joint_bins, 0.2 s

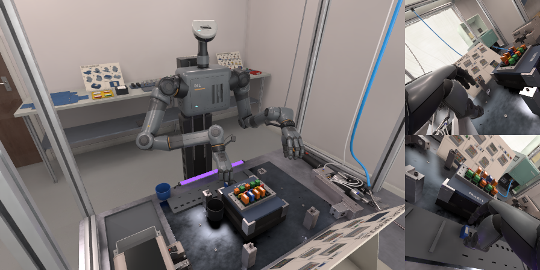R joints 21 37 -58 123 1 -90 77, 471 -74 58, 1 0 -100, 99 -15 1, 19, tips 16 21 124, 26 71 125, 6 44 75, -13 41 66. L joints -4 13 -2 130 29 -61 -11, 549 205 163, 42 -20 -88, -81 35 -47, 55, tips 17 -11 124, 27 -82 125, 6 -83 125, -16 -84 121. Torso joints 672. Base. Camera 1126 -445 692, -82 33 -47, 38 92 -3

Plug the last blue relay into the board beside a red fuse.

128 128 128 124 129 132 127 56 128 127 128 128 130 128 128 128 128 128 128 128 128 128 128 128 128 128 128 147 128 128 128 128 128 128 128 128 128 128 128 128 128 128 128 128
